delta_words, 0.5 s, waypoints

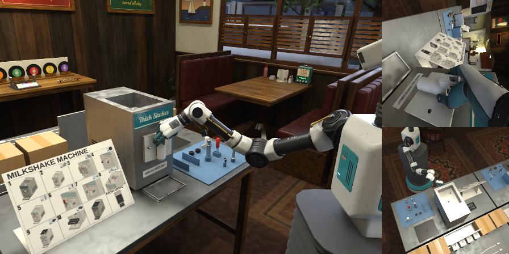R -119 522 1145, -49 75 45, -67 0 -74, 32, tips 18 23 124, 23 71 125, 7 69 126, -10 43 56, -22 42 51. Base. Camera 759, 1 36 93, 100 -3 0

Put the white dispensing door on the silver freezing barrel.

R left 1 away 5 tipaway 1 ccw 5 close 15t498533488i498479494m499484493r500499501l500500500 B500500500
